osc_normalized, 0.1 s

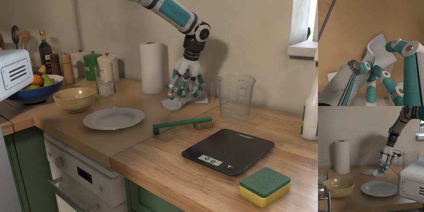R 589 -486 62, 21 23 -95, 86 42 29, 3, tips 0 -9 147, 53 -17 147, 7 7 147, -6 8 147, -52 -17 146. Camera -507 -408 390, 95 1 -32, -1 -100 -5

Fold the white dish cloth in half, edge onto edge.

[0.000, 0.000, 0.000, 0.000, 0.000, 0.000, 1.00, 0.000, 0.000, 0.000, 0.000, 0.000, 0.000, 0.000, 0.000, 0.000, 0.000, 0.000, 0.000, 0.000, 0.000, 0.000]
